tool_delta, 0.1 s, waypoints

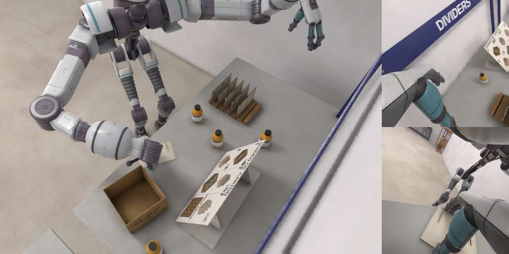R -206 1194 662, 3 100 3, -35 -1 94, 105, tips 23 -5 153, 33 120 155, 9 120 154. L 492 773 1023, 0 100 0, -46 0 89, 119, tips 21 13 152, 30 -130 154, 6 -130 154. Base. Camera 1213, 1 82 57, 100 -1 0

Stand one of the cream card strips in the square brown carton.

R503501501499501479497t499501500i500500500m500501500 L500501500 B500500500
